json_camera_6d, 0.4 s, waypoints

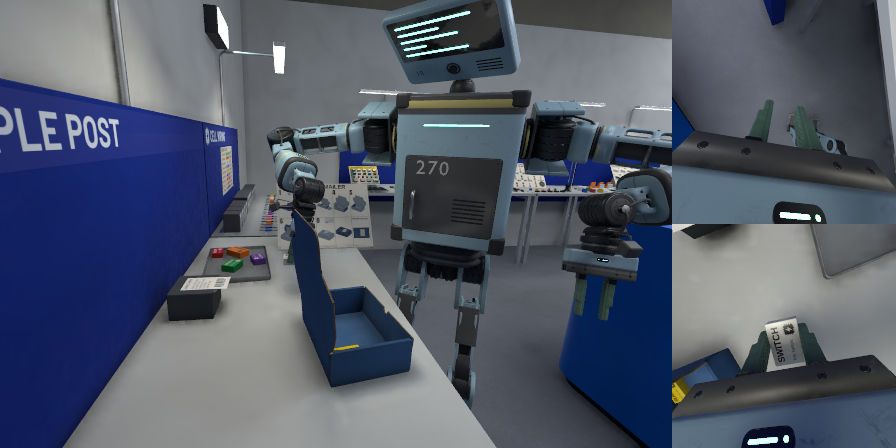R -136 97 983, -28 94 20, -13 -24 96, 39. L 518 178 664, -14 99 0, -91 -13 39, 30. Base. Camera 460, 3 -97 -25
{"right": {"position": [-0.136, 0.097, 0.983], "rotation": [-0.953, -0.242, -0.185, -0.126, -0.240, 0.963], "gripper": 0.039}, "left": {"position": [0.518, 0.178, 0.664], "rotation": [-0.391, -0.053, -0.919, -0.909, -0.135, 0.395], "gripper": 0.030}, "base": [0.000, 0.000, 0.000]}

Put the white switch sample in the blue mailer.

{"right": {"position": [-0.031, 0.123, 0.887], "rotation": [-0.942, -0.220, -0.252, -0.197, -0.244, 0.949], "gripper": 0.036}, "left": {"position": [0.519, 0.178, 0.664], "rotation": [-0.391, -0.053, -0.919, -0.909, -0.135, 0.395], "gripper": 0.030}, "base": [0.000, 0.000, 0.000]}
